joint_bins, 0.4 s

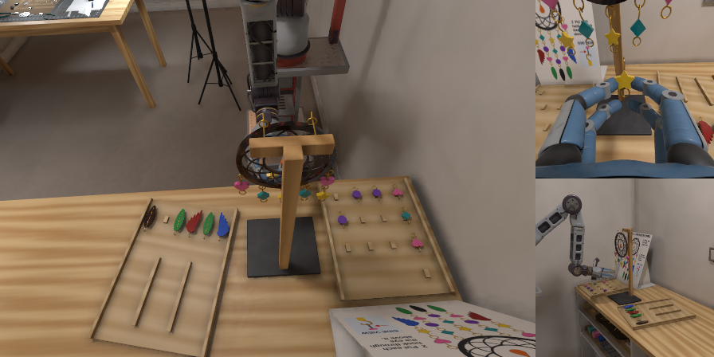R joints 16 46 141 -16 -81 88, 777 -86 1009, 96 1 -28, 1 -100 -1, 13, tips 18 -14 147, 18 15 147, -18 12 146, -18 -13 146. Torso joints 513. Base. Camera 1146 -105 1551, -56 1 -83, 6 100 -2

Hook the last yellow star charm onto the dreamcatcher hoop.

145 145 94 111 100 131 0 128 127 128 128 127 128 128 128 128 128 128 128 128 128 128 128
